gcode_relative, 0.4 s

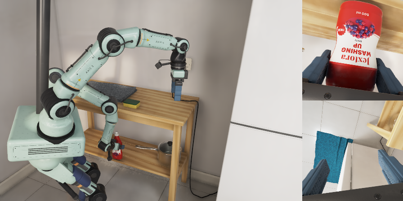R 453 -212 991, 0 0 -100, 34 94 0, 94. L 295 315 408, 54 64 -54, -77 64 0, 81. Camera -43 -1098 1372, 36 85 -38, 93 -38 3

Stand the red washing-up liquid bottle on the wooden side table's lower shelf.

T2 G91 G1 X5.0 Y27.7 Z-2.4 A0.0 B0.0 C0.0 S70.9
